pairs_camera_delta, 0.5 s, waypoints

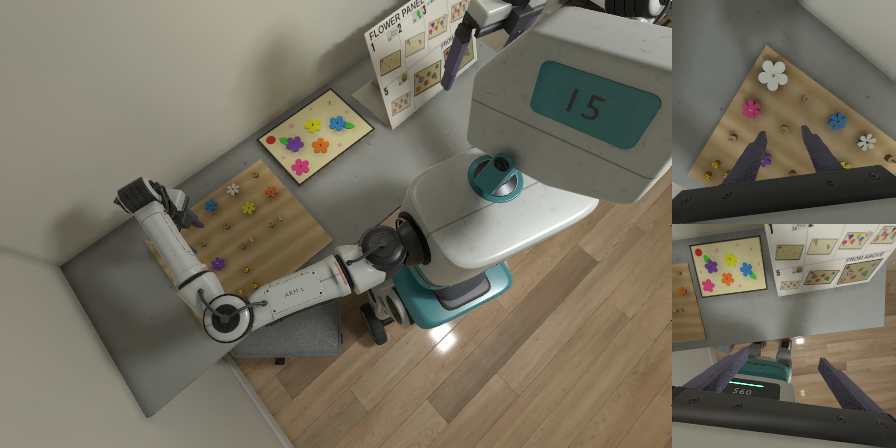R 288 -316 708, 2 35 94, 90 -41 13, 128. L -379 37 921, 3 35 94, 11 -93 35, 63. Base. Camera 930, -2 -35 -94

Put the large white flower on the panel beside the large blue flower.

R: position x=+0 y=+0 z=+0 rotation rx=-0.1 ry=+0.1 rz=+0.0 | L: position x=-99 y=-6 z=+6 rotation rx=-0.3 ry=-2.1 rz=-3.2
